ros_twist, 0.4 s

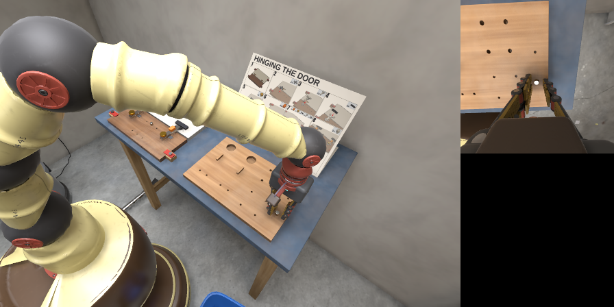R 470 -414 28, 0 0 -100, 0 -100 0, 26. Base. Camera 127 -486 642, 52 40 -76, 63 -78 2

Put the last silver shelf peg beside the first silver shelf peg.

twist: {linear: {x: 0.001, y: 0.001, z: -0.009}, angular: {x: 0.00, y: 0.00, z: 0.00}}
gripper: {position: 0.000}
cmd_vel: {linear: {x: 0.000, y: 0.000}, angular: {z: 0.000}}
